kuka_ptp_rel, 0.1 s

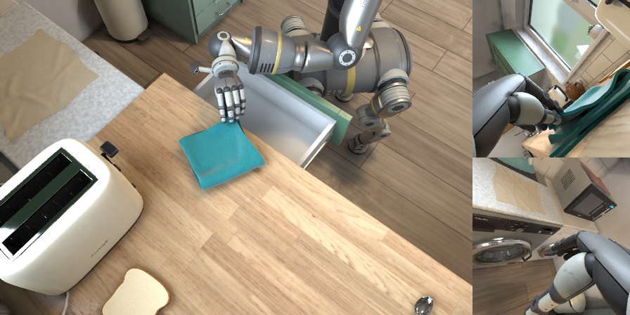R joints 108 23 -92 110 -119 87 -91, 550 23 1115, 1 0 -100, 100 0 1, 81, tips 13 -10 103, 18 89 104, 3 89 105, -11 90 102, -24 88 86. L joints 18 26 -8 94 -66 -100 79, 486 504 953, -3 82 -58, 1 -58 -82, 0, tips 12 -34 106, 20 -43 106, 3 -43 107, -11 -38 103, -23 -40 92. Torso joints 265. Camera 481 965 1696, -1 -43 -90, -99 9 -4

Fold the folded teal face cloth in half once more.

L: PTP_REL {A1 -0.03, A2 -0.02, A3 0.14, A4 0.07, A5 0.16, A6 0.08, A7 0.12}
